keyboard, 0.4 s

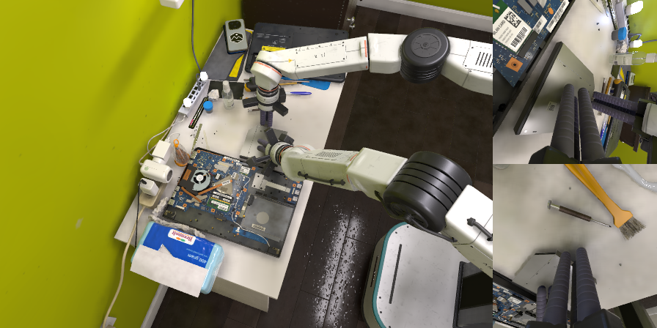R 18 1038 672, -2 100 -9, 28 9 95, 12. L 1 1027 576, -41 68 61, -38 -74 56, 10. Camera 1805, -4 90 44, 100 5 0

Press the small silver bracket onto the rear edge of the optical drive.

R> a1 f3 s3 x3 L> x1
